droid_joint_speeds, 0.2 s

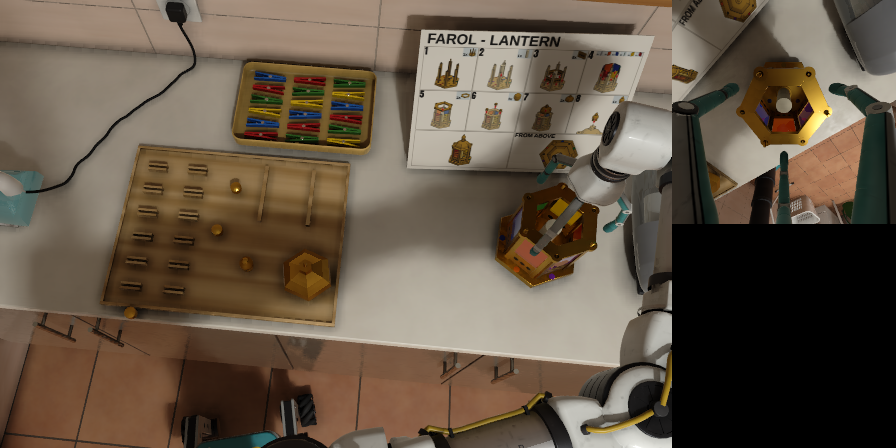R joints 65 91 -64 65 -90 91 -34, 381 -719 1059, -1 0 -100, -99 -15 1, 149, tips 0 -81 199, 70 41 200, -70 41 199. Torso joints 461. Base. Camera 63 -264 2041, 36 -6 -93, -16 -99 0

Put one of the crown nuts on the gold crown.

[0.12, -0.02, 0.16, -0.02, -0.13, 0.24, -0.01, 0.14, 0.000, 0.000, 0.000, 0.000, 0.000, 0.000, 0.000, 0.000, 0.000, 0.000, 0.000, 0.000, 0.00]
